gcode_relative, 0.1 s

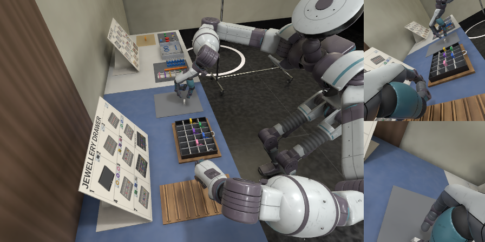R 719 -189 66, 0 0 -100, 88 -47 0, 8, tips 22 38 153, 23 78 154, 9 54 93. L 815 372 92, 5 -20 -98, -25 95 -21, 0, tips 45 -96 117, 40 -136 150, 7 -50 80. Base. Camera 966 719 742, -17 -71 -68, -96 28 -5

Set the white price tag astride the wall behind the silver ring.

T1 G91 G1 X0.0 Y-1.8 Z-0.9 A0.2 B0.0 C-0.1 S7.6
